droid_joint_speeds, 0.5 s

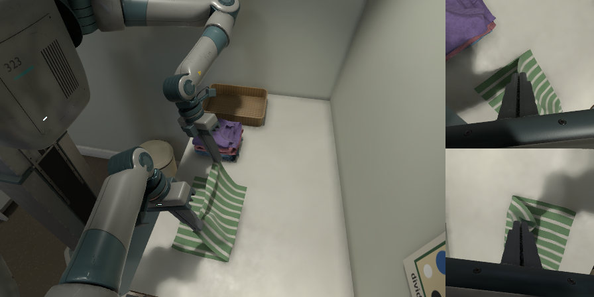R joints 72 39 -99 138 -140 90 12, 491 -139 136, 44 3 -90, -90 2 -44, 2. L joints 83 33 -109 134 44 -79 -6, 494 98 136, 39 -10 -91, 82 -41 40, 2. Torso joints 778. Base. Camera 623 -424 772, -14 66 -74, 98 19 -1

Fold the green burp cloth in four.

[-0.28, -0.09, -0.29, 0.08, -0.66, 0.19, 0.24, 1.00, -0.29, -0.08, -0.18, 0.09, -0.53, -0.23, 0.21, 1.00, 0.001, 0.000, 0.000, 0.000]
